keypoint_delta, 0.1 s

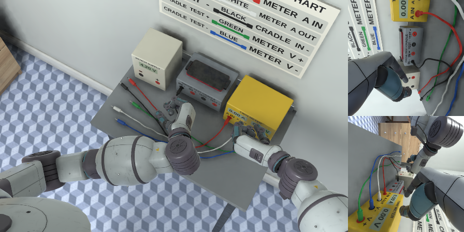R 233 1136 481, 12 50 86, -98 -5 17, 16, tips 21 33 153, 23 83 155, 8 55 93. L -29 1181 561, -63 55 54, -63 4 -77, 5, tips 21 -40 153, 23 -77 155, 8 -54 93. Base. Camera 1290, 0 91 42, 100 0 0

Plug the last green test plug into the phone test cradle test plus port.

R500500500504501499496500501t500500500i499500500m500499499 L498502502496499496502499503t500500500i500500500m500500500 B500500500
